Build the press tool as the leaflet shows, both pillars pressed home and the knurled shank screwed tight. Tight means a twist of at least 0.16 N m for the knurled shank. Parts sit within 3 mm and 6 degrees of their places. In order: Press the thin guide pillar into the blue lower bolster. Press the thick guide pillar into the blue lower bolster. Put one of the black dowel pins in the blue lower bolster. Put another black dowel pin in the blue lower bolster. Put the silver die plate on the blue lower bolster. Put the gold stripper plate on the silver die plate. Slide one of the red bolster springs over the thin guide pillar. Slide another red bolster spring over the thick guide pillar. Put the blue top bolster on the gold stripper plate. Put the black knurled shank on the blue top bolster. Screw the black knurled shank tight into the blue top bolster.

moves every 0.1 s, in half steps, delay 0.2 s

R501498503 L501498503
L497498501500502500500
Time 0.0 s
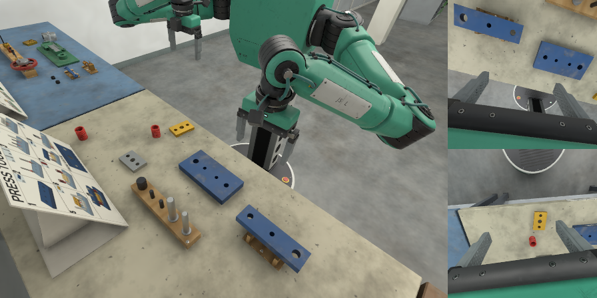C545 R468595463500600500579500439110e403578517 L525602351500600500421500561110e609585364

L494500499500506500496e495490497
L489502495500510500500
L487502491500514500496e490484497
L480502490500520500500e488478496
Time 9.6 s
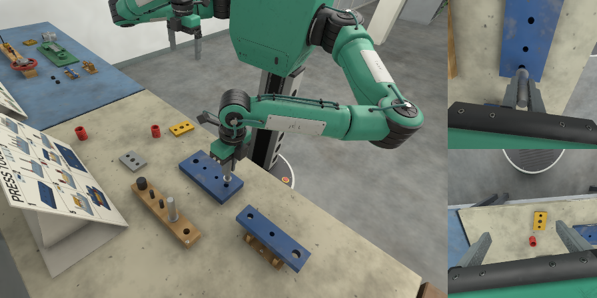C545 R468595463500600500579500439110e403578517 L507637363500600500569500572016e601585363

L501508503
L501508503
L501508503
L501508503
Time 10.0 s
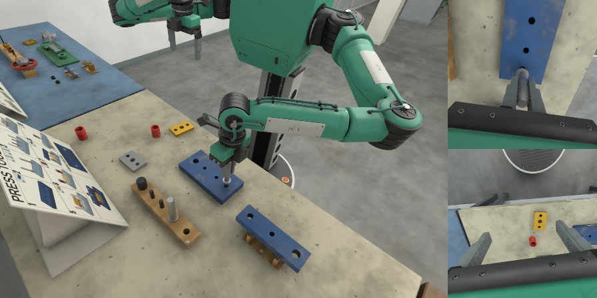C545 R468595463500600500579500439110e403578517 L507639363499600500569501572016e601586363

L502508501
L501508503
L499508502
L499506502
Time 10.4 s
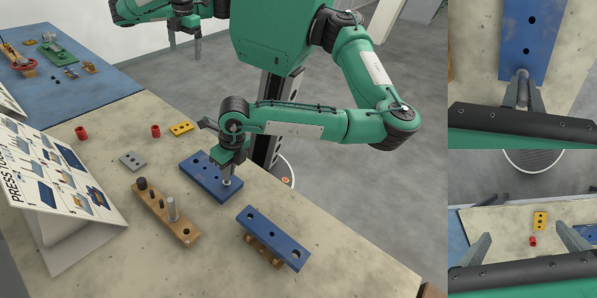C545 R468595463500600500579500439110e403578517 L507642363499600500569500572016e601588364

L501506503
L501508503
hold
hold
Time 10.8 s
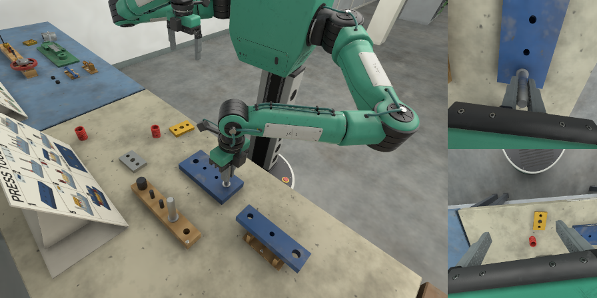C545 R468595463500600500579500439110e403578517 L507644363500600500569501572016e601589364

hold
L501500503
L501504503
L501510503
L499516502
L499520502
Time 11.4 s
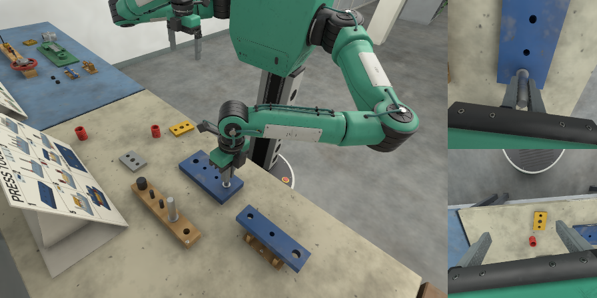C545 R468595463500600500579500439110e403578517 L507644363500600500569500572016e601589364

L501524503
hold
L501526503
hold
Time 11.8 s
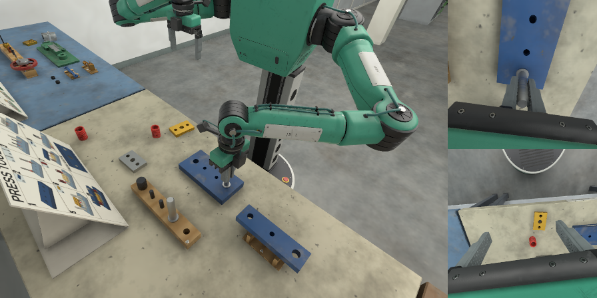C545 R468595463500600500579500439110e403578517 L507644363500600500569500572016e600589364

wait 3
L500510500
L499518502
L499522502
hold
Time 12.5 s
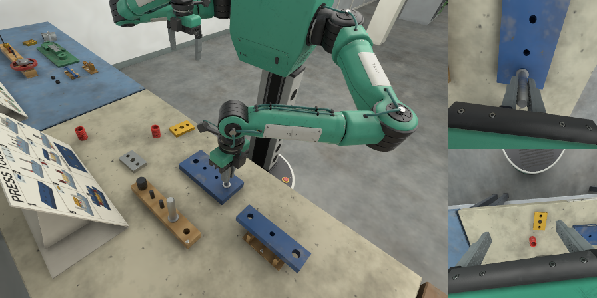C545 R468595463500600500579500439110e403578517 L507644363500600500569500572016e600589364

hold
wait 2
L499516502
L499512502
L499506502
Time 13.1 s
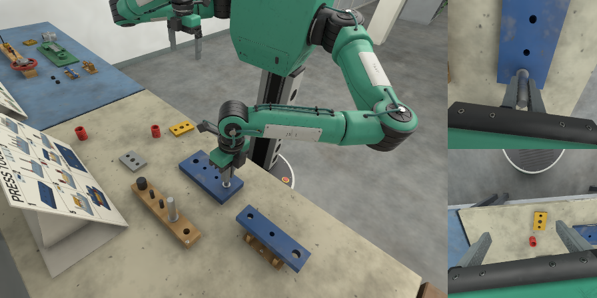C545 R468595463500600500579500439110e403578517 L507644363500600500569500572016e600589364

L499502502
hold
hold
hold
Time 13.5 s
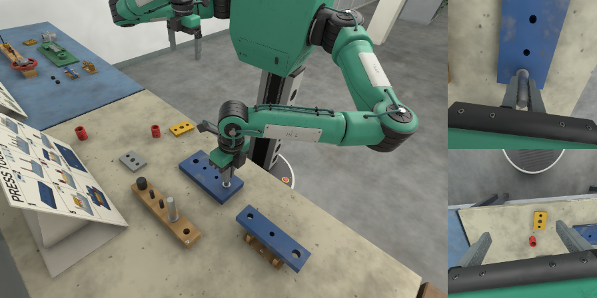C545 R468595463500600500579500439110e403578517 L507644363500600500569500572016e601589364

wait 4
L499496502
L499494502
L499492502
hold
hold
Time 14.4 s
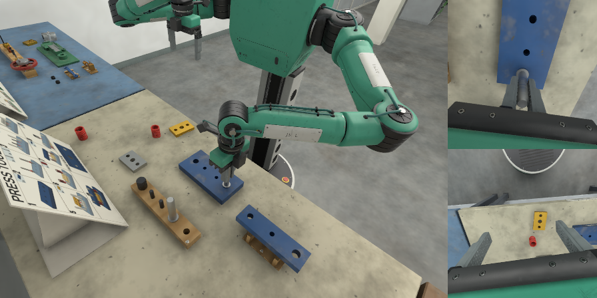C545 R468595463500600500579500439110e403578517 L507644363500600500569500572016e601589364

hold
hold
hold
hold
L501496503500500500500
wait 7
L501498503500500500519
hold
hold
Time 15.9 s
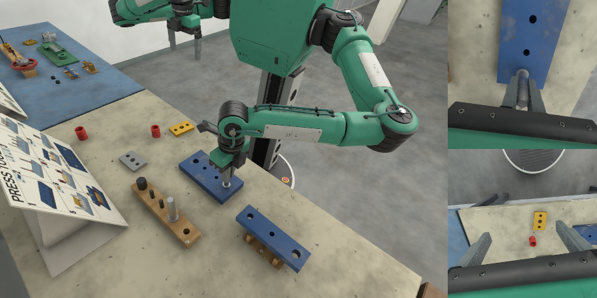C545 R468595463500600500579500439110e403578517 L507644363500600500569500572017e601589364

hold
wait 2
L502488501
L502476501
L501466503
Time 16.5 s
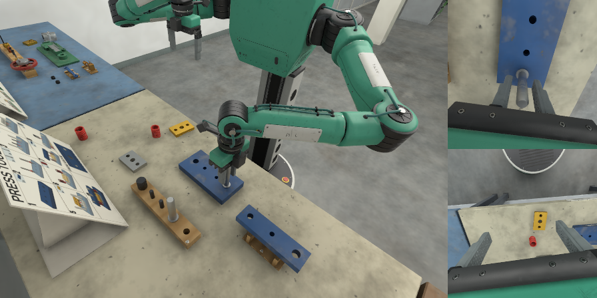C545 R468595463500600500579500439110e403578517 L507644363500600500569500572035e601589364

L501460503
L502450501
L502442501
L494436495
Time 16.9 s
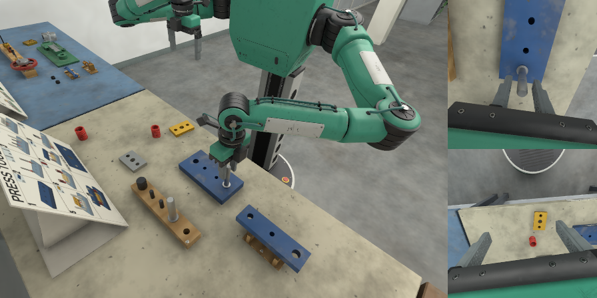C545 R468595463500600500579500439110e403578517 L507636363500600500569500572035e601585363

L484436487
L466454474
L448476460
L442492455e436486503
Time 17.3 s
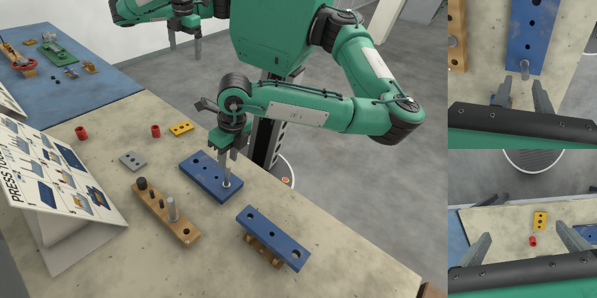C545 R468595463500600500579500439110e403578517 L505623361500600500569500572035e596580363

L440496454
L440498454
L440498454
L440500454
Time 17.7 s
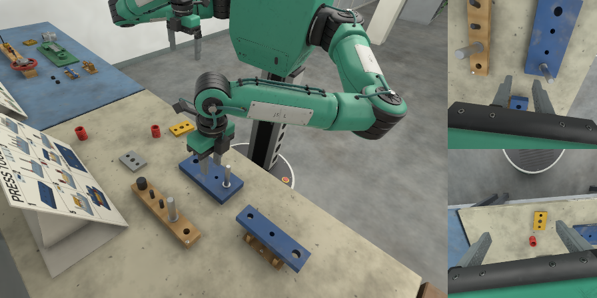C545 R467595463500600500579500439110e403578517 L492621351500600501569499572035e582578364

L440502454
L442506455
L446514457497500501504
L462536469
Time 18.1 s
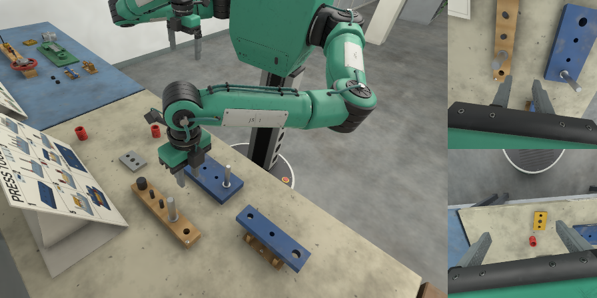C545 R468595463500600500579500439110e403578517 L478622340500600501569499572035e565576368

L479560485
L494568495e483526512
L503560499499500502504
L504548500499500502504
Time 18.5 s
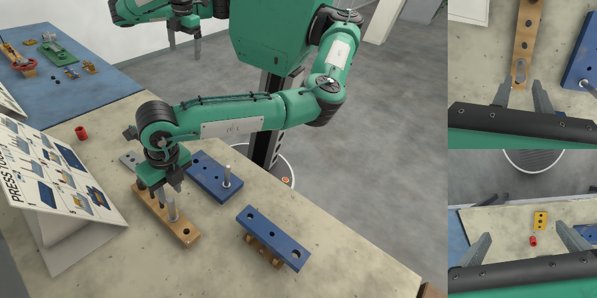C545 R467595463500600500579500439110e403578517 L470632335500600500569499572035e556579372

L504538502499500502497
L503528504
L503520504
L502508501
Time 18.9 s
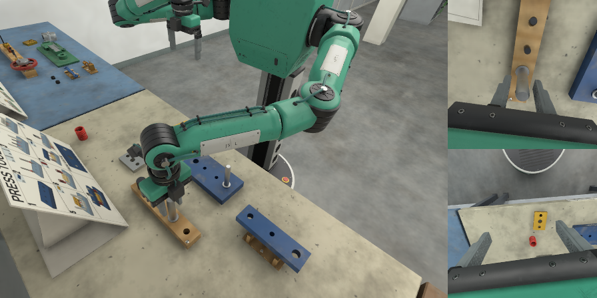C545 R468595463500600500579500439110e403578517 L471642334500600500569500572036e557584372

hold
hold
L504498500500498500492
L504498500500498500465
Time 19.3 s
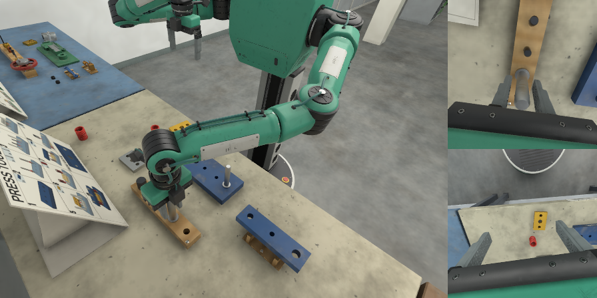C545 R467595463500600500579500439110e403578517 L471644334500600500569500572036e557585373

L504498500
hold
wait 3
L504490502
L504482502
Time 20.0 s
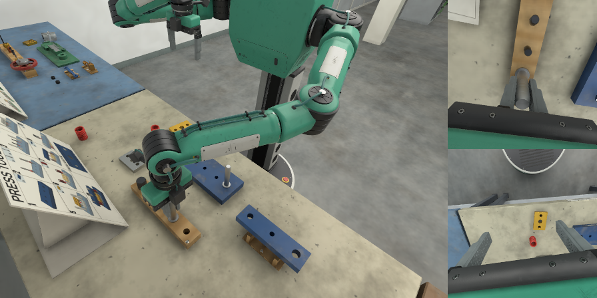C545 R467595463500600500579500439110e403578517 L471644334500600500569500573020e557585373

L502468501
L504460502
L504448506
L504446513
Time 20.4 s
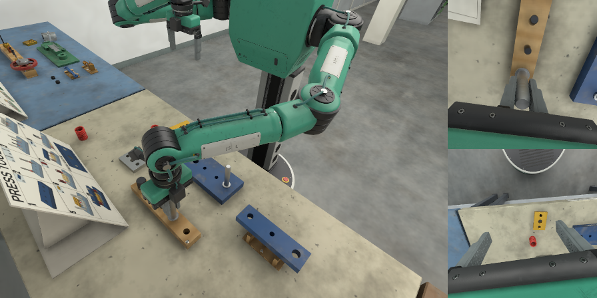C545 R467595463500600500579500439110e403578517 L471640334500600500569500573020e557582372

L509456536
L514474556e525494490
L516488566
L517494569
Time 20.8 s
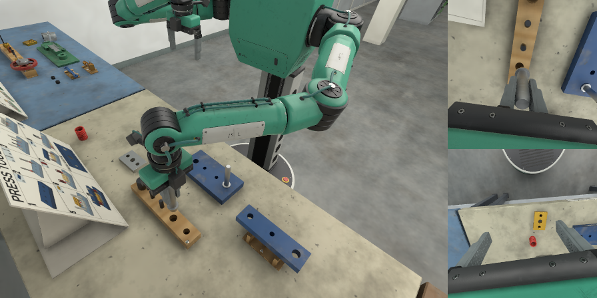C545 R467595463500600500579500439110e403578517 L472631339500600500569501573020e562580370

L518502570501500498500
L517498569
L516498571e514506494
L515498573
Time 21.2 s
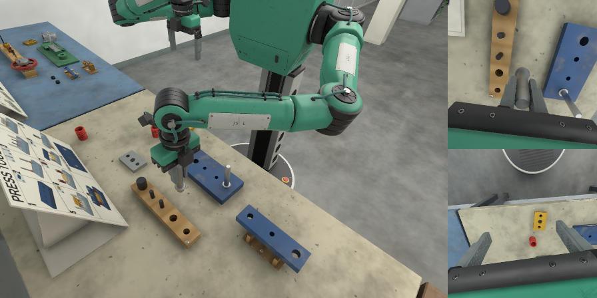C545 R468595463500600500579500439110e403577517 L475630354500600499569501573020e568582368

L516496571
L514494570
L516498571
L516498571
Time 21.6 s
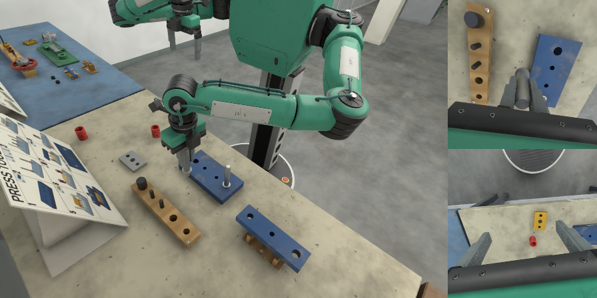C545 R467595463500600500579500439110e403578517 L478630369500600499569500573020e572583367

L515502564
L512506556e497506501
L510516539
L507522522
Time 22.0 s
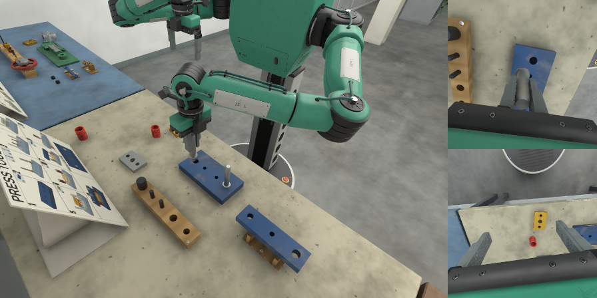C545 R467595463500600500579500439110e403578517 L481631383500600500568500573020e572585367

L504522511
L502516505
L504508502
hold
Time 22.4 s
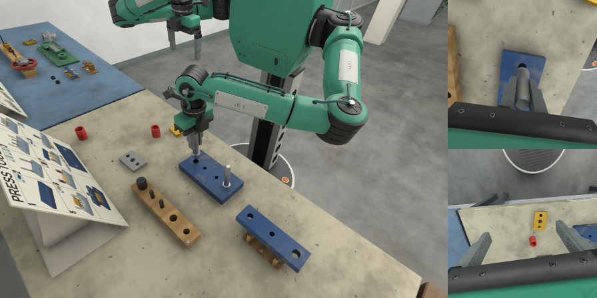C545 R467595463500600500579500439110e403578517 L482636388500600500568500573020e572588367

L502496501
hold
hold
hold
L502498501
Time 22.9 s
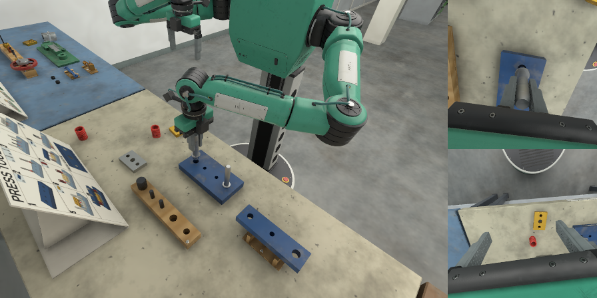C545 R467595463500600500579500439110e403578517 L482637388500600500569500573020e573588367

L502500501
L502504501
L503506499
L503508499
L502508501
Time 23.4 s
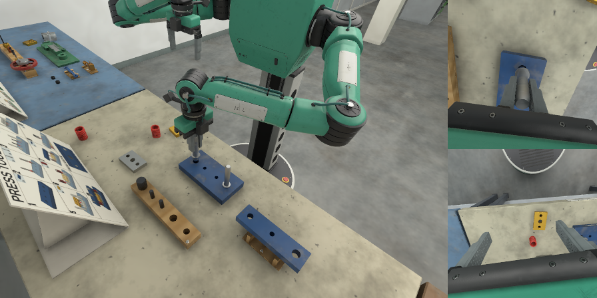C545 R467595463500600500579500439110e403578517 L482638387500600500569500573020e573589367

L502508501
L502506501
L504506502
L502508501
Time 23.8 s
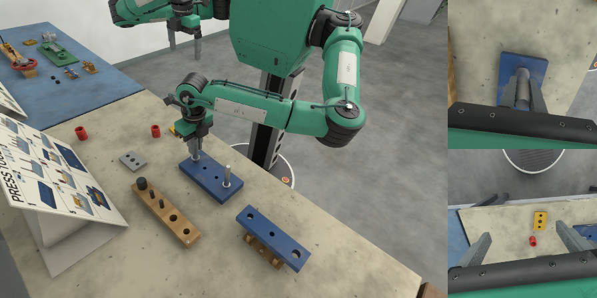C545 R467595463500600500579500439110e403578517 L482640387500600500569500573020e573590368

L502510501
L502508501
L502508501
L502506501
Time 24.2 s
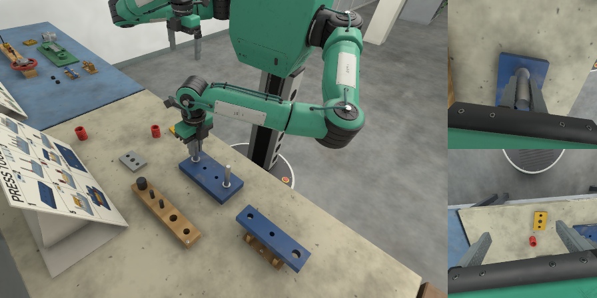C545 R467595463500600500579500439110e403578517 L482643387500600500569500573020e573592368

L502504501
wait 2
L502506501
L502510501
L502512501
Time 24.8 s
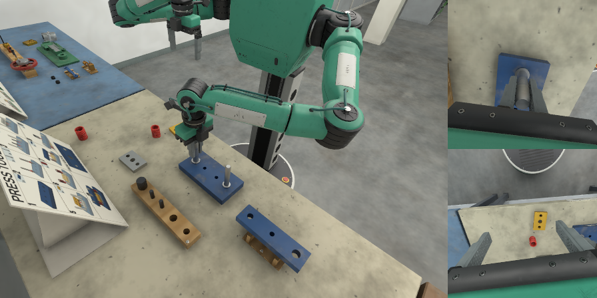C545 R468595463500600500579500439110e403578517 L482644387500600500569500573020e573592368

L502516501
L502520501
L502524501
hold
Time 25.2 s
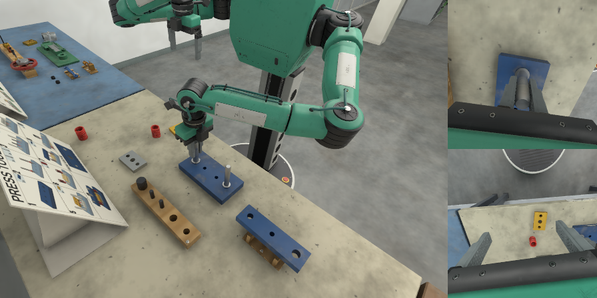C545 R468595463500600500579500439110e403578517 L482644387500600500569500573020e573592368

L502526501
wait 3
L502520501
L502514501
L502508501
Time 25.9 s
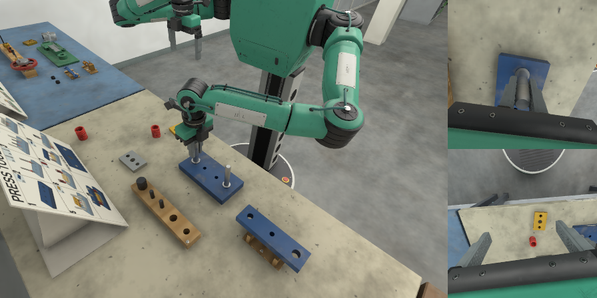C545 R468595463500600500579500439110e403578517 L482644387500600500569500573020e573592368

L502504501
L502498501
L502494501
L502492501
